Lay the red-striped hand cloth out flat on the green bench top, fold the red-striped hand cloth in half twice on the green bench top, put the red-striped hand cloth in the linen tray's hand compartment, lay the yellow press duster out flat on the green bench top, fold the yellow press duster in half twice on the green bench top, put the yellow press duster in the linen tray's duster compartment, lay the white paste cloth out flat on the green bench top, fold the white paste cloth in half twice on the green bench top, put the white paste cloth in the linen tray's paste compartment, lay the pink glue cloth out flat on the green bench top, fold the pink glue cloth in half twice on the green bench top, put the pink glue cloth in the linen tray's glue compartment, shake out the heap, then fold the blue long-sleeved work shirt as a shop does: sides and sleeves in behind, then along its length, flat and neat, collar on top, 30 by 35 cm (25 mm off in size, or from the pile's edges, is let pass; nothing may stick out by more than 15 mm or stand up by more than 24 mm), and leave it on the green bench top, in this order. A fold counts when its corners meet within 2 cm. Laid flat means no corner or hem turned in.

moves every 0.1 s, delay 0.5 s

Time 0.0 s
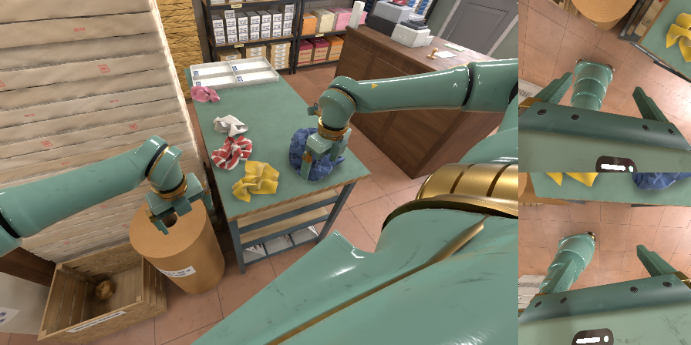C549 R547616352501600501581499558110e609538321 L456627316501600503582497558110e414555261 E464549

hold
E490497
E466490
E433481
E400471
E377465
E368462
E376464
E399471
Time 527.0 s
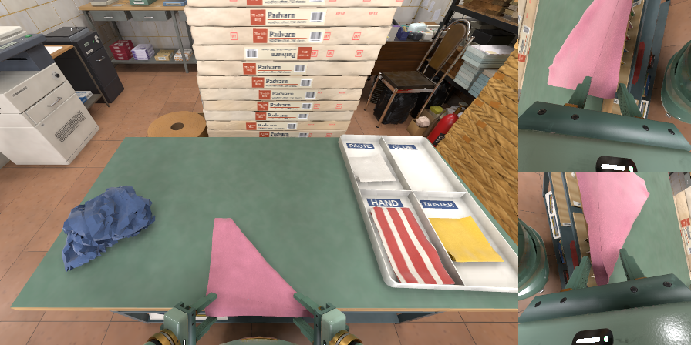C548 R528659276450560562501429570049e621595235 L476660278551563559497570428046e388593222 E500548

R500498497 L500497500
R500498497500500500493 L500498500500500500492
R500499497 L500498499
R500500498500500500494 L500499499500500500494
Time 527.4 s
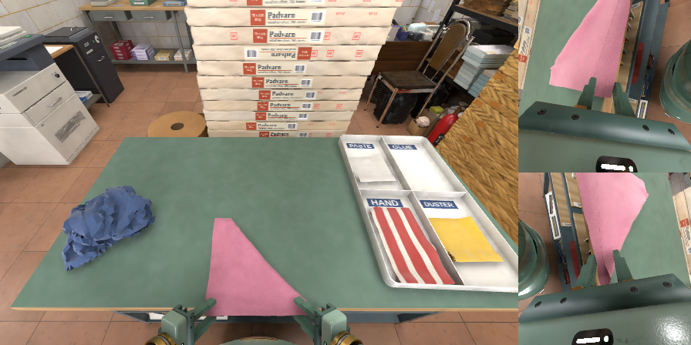C548 R528658275450560562502429570031e621595235 L476657276551563559497570428031e387592221 E500548

R500500498
R500500498500500500492 L500499500500500500492
R500500498
R501500498 L500499499
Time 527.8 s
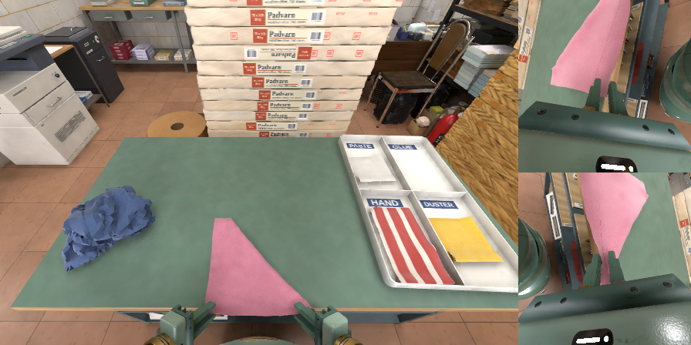C548 R528657273450560562502429570015e621594234 L476656276551563559497570428015e386592221 E500548

hold
R500499499
hold
hold
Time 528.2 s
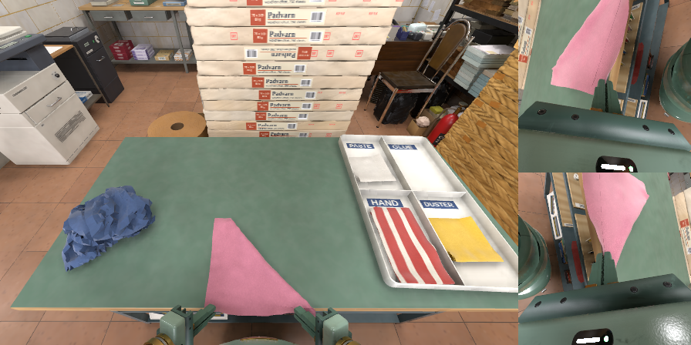C548 R528657273450560562502429570001e621594233 L476656276551563559497570428002e386592221 E500548

hold
R500489507496500500500 L500490507496500500500
R500478514492500500500 L500481514492500500500
R501475517489500500500e509487524 L499477516490500500500
R501476516489500500500 L500477515490500500500
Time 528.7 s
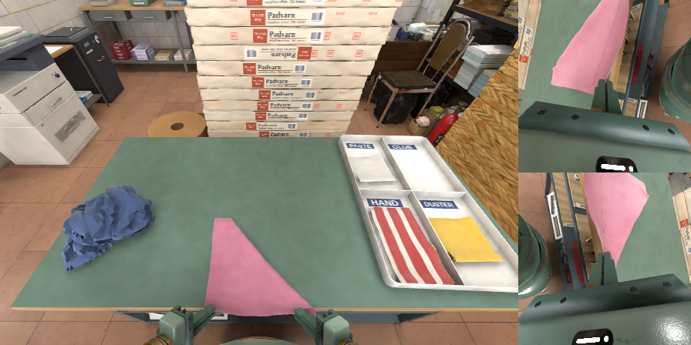C548 R528657272450560562502429570001e622594233 L476656276551563559497570428002e386592221 E500548

R501475516490499500500 L501477514490500500500
R501474517490500500500 L501478514490500500500
R501473519490500500500 L501477517490501499500
R501473521491500500500 L501474521491501499500
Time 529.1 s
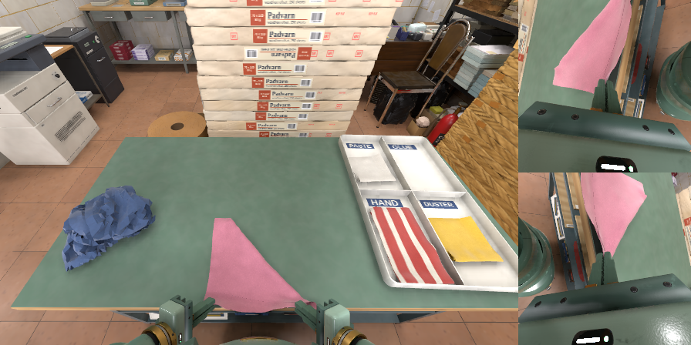C548 R528651276450565557502434575001e623592236 L476651279551567554498564423002e384590225 E500548

R500472523492500500500 L500472522491500500500
R500472523492500500500 L500472521491500500500
R500472522491500500500 L500472521491500500500
R500472522491500500500 L501472521491500500500
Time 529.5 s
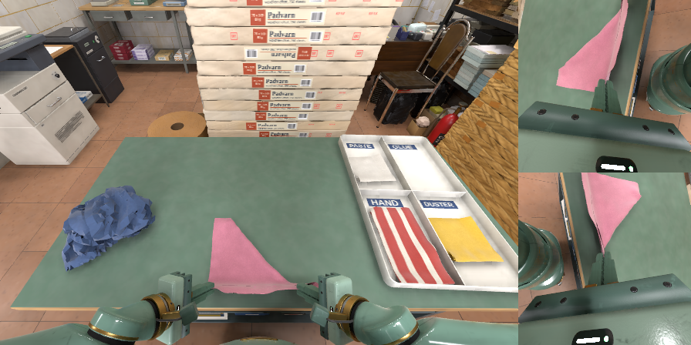C548 R529640283450573547502447584001e626586246 L476641286550574544498552415002e381586236 E500548

R500472522491500500500e499477526 L501472521492500500500
R500472522492500501500 L500472521492500500500
R499472522493500501500 L500472523493500500500
R499472524495500500500 L500472525495500500500
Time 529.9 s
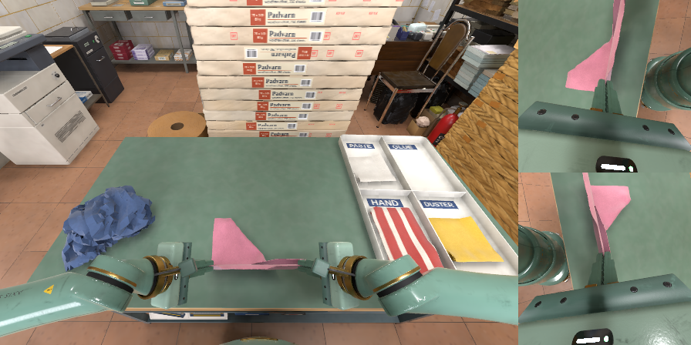C548 R529628293450578538501457590001e627580257 L476630295551579534497541409002e380582248 E500548

R500471525496500500500 L500472526496500500500
R500471526496499500500 L499472526496500500500
R500472527496500500500 L499472526497500500500
R500472527497500500500 L500473526497500500500
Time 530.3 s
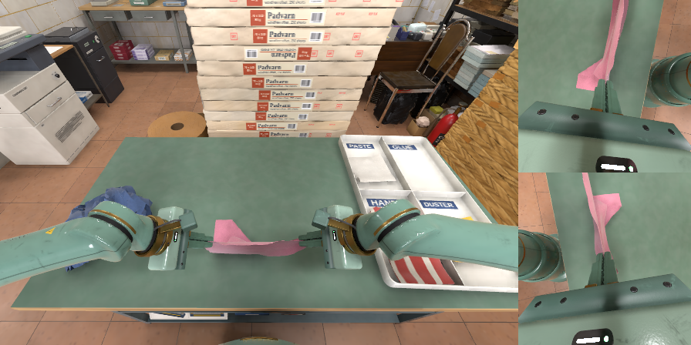C548 R529617302450582529502468595001e627571267 L476618305551583525497530405002e381577259 E500548

R500472526497500500500 L500473526496500500500
R500472527497500500500 L501473527497500500500
R500473528 L500473528498500500500
R501475530 L500474530
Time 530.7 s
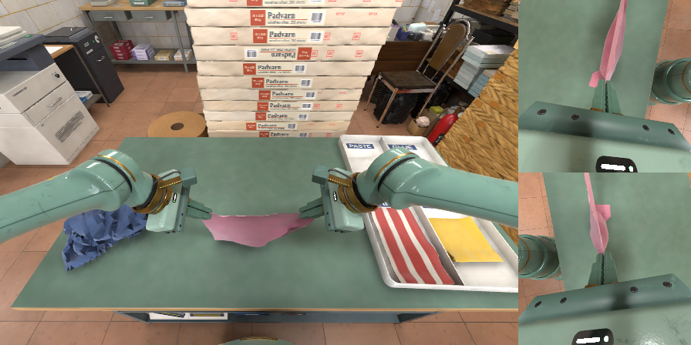C548 R529603315450583523501475597001e624562277 L476605317551584519497524403002e384569271 E500548

R500475530 L500474531
R499474531 L500474531
R499474532 L500473531
R499476530 L501474529
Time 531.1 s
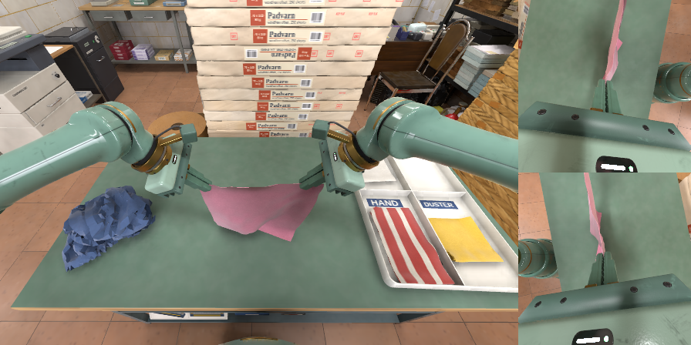C548 R529593325450584519501478598001e621557282 L476595327551585516497520402002e387565278 E500548

R500483520 L501482520
R500491510 L500492511
R500496505 L499496506
R500497504500500500500 L499497505
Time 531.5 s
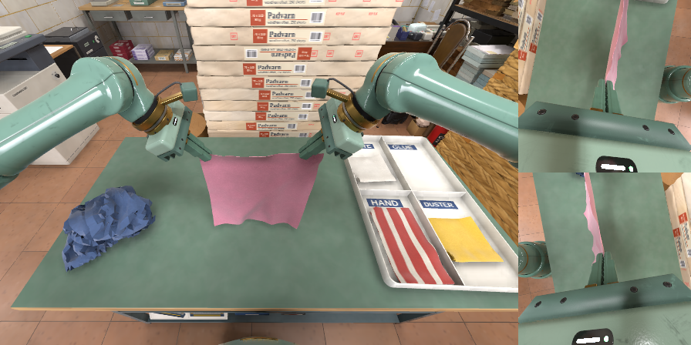C548 R529582338450584519501478598001e616552289 L476584341551585515497519402002e393559286 E500548

R500498503 L500498503
hold
hold
hold
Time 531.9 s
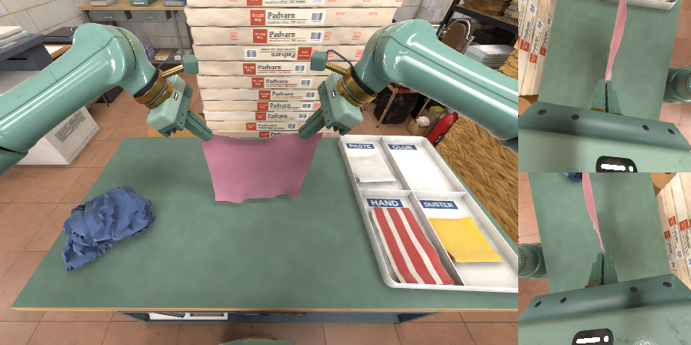C548 R528576346450584519501478598001e611548293 L476577349551585515497519402002e398555292 E500548

hold
hold
hold
hold
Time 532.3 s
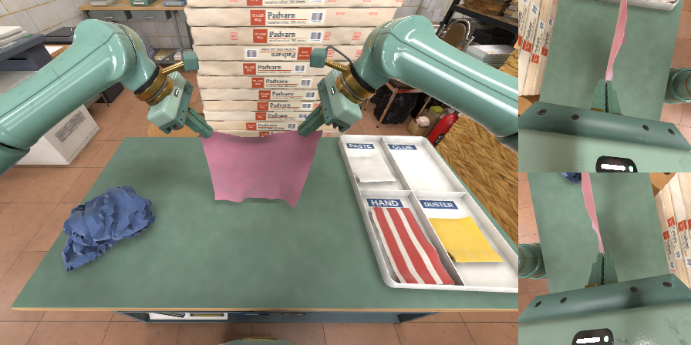C548 R528575347450584519501478598001e610547294 L476577350551585515497519402002e398555292 E500548

hold
hold
hold
hold
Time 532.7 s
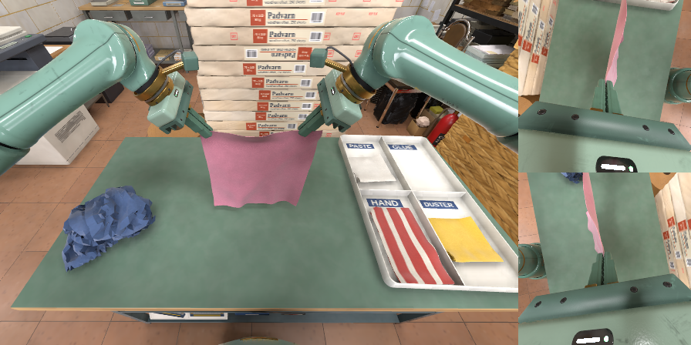C548 R528575347450584519501478598001e611548294 L476577350551585515497519402002e398555292 E500548

hold
hold
R501501506501500500500 L499502506502500500500
R501503512503500500500 L499504512503500500500
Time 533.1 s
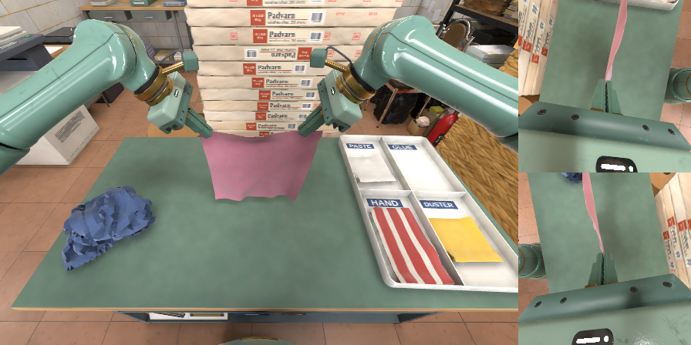C548 R528575347450584519501478598001e611548294 L476577350551585515497519402002e398555292 E500548

R501504516504500500500 L500504515503500500500
R501504516504500500500 L500504515504500500500
R501503515504501500500 L499504515504500500500
R501503514503501500500 L499504515504499500500
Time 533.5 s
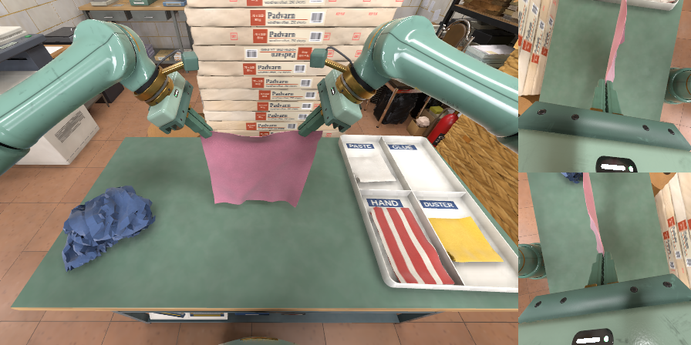C548 R528575348450584519501478598001e611548294 L476577350551585516497520402002e398555292 E500548

R501504515503500500500 L499503516504499500500
R501506514504500500500 L499504514504500500500
R501510506 L499509507
R501514497502500500500 L499514498502500500500
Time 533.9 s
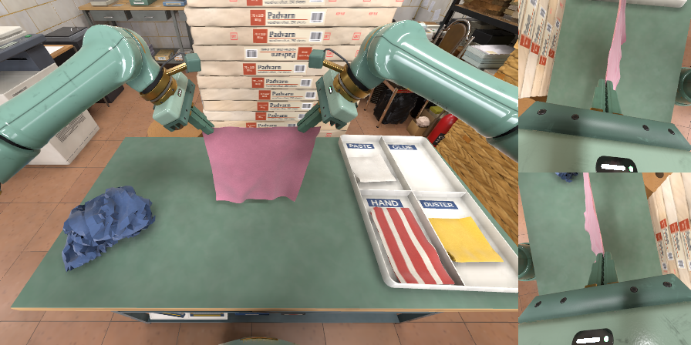C548 R529577354449583523501473596001e609549295 L476579356551584520497525403002e400556293 E500548

R501516493502500500500 L499515494
R501515493502500499500 L500515493502499500500
R501515494502500499500 L500516493
R501516493502500500500 L499517492502500500500
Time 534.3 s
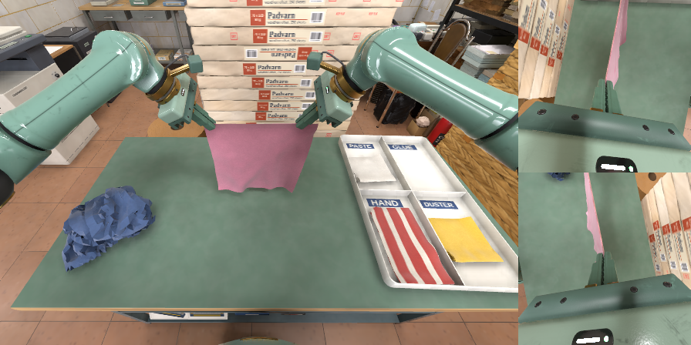C548 R529580360449582527501469595001e606551296 L476581363551582524497530405002e403558294 E500548

R501516488502500500500 L499516488
R501515483502500500500 L499515484502500500500
R500514481502500500500 L499514482502500501500
R500514481502500500500 L499515482502500501500
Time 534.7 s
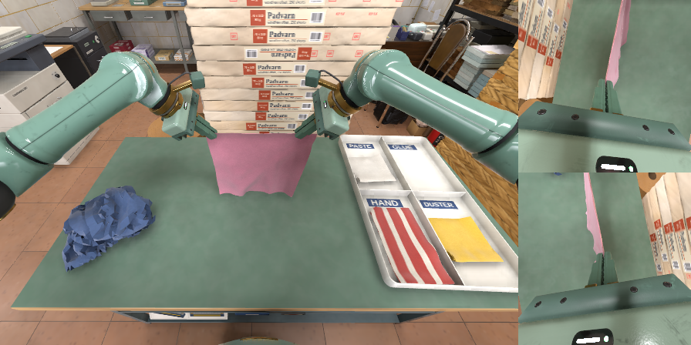C548 R529587358450581530501466594001e608555294 L476588361551582527498532405002e401562292 E500548

R500515482502500499500 L499515482502500500500
R501516482502500499500 L499515482503500500500
R501515482503500500500 L499515481503500500500
R501514482503501500500 L500515481502500500500
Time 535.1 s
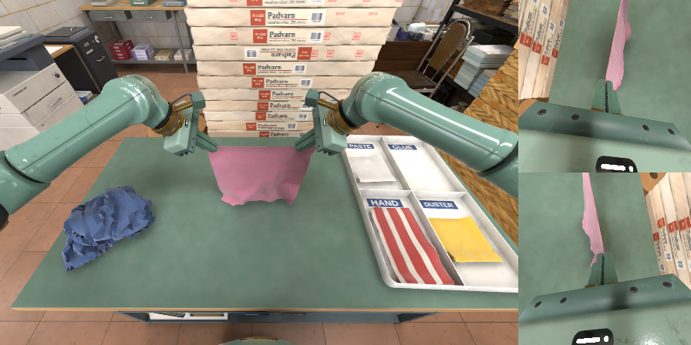C548 R529594353449580532501463593001e611560291 L476595356551581529498535406002e398567288 E500548

R500515481503501500500 L499516481502500500500
R500517480503500500500 L499517480503500500500
R501519479503500500500 L499517479503500501500
R502518479503500500500 L500517478503500501500
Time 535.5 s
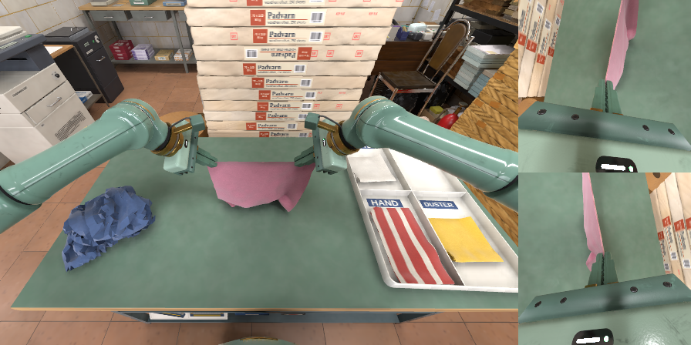C548 R529600345449579534501461592001e615563286 L475601348551580532497538408002e394571282 E500548

R501518479503500499500 L500517479504500500500
R501518479503500499500 L499516479504500500500
R500518479504500500500 L499517479503500500500
R500517479504500500500 L499518479503500500500
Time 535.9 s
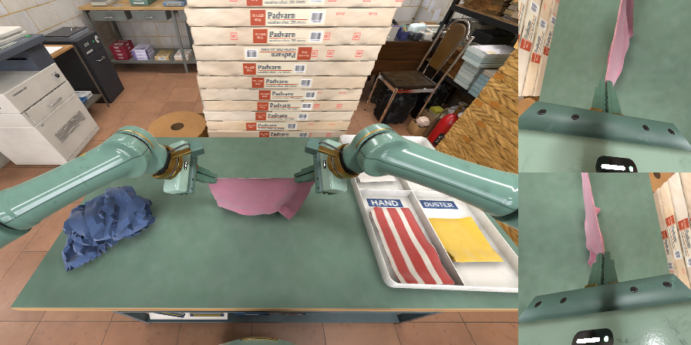C548 R529607337449577538502456590001e618567281 L475608340551578535497542409002e391575275 E500548

R501516480503500500500 L500518480503500500500
R501515480503500500500 L500517480504500501500
R500516480504500499500 L500517481504500501500
R500517479504500499500 L499516481504499500500
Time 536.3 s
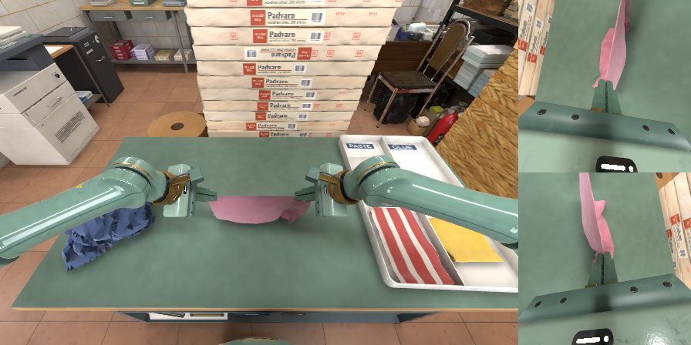C548 R529615328450576542501452588001e621572275 L476615331551577539497546411002e387578268 E500548

R500517480504500500500 L500515481504500500500
R500517480504500500500 L500516481504500500500
R501517481504501500500 L500516481503500500500
R501516481504501500500 L500516481503500500500
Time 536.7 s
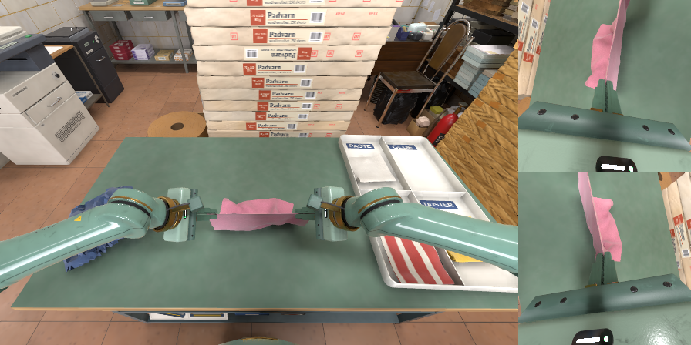C548 R529622320449573545501448585001e623577268 L476623323551575542497551414002e386582261 E500548

R500516482504500500500 L500516481504500500500
R500516482504500500500 L499517481504500500500
R500516481504500500500 L499517482504499500500
R500516481504500500500e500508485 L499516482504499500500
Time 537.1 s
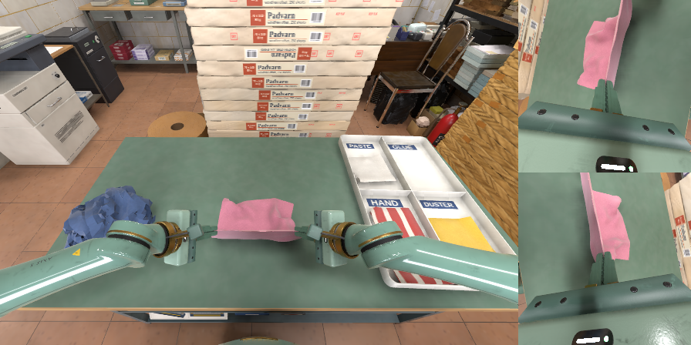C548 R529630311449571549501443582001e624582261 L476630315551572546497555417002e384585253 E500548

R500517480504500499500 L500516481504500501500
R500517480504500500500 L500516481505500501500
R500516480505501500500 L500516480505500500500
R501516479505500500500 L500516479505500500500
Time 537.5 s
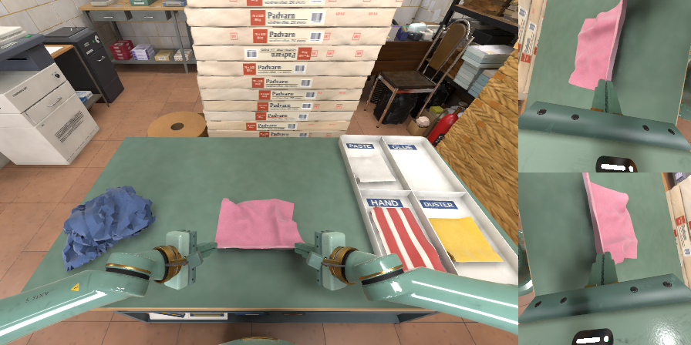C548 R529638303449567554502438578001e624587251 L476638306551569551498560420002e384589242 E500548

R501516479505500500500 L500516479505500500500
R501515482504500500500 L500515480504500500500
R501511486503500500500 L500511485503499500500
R501507491 L500507490
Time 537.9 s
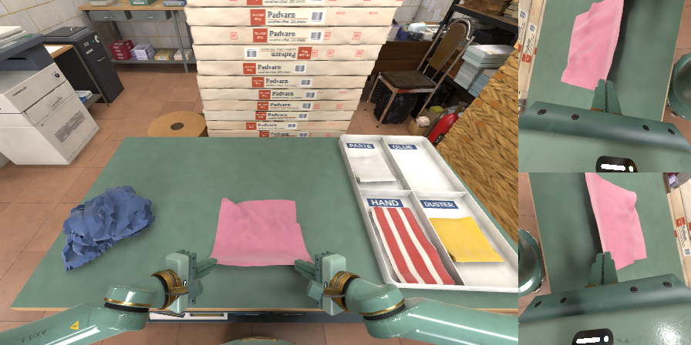C548 R529645294450564558501433574001e624590243 L476644297551566555497565424002e385592233 E500548

R500504493 L499505493
R500504493 L499505494
R500503496
hold
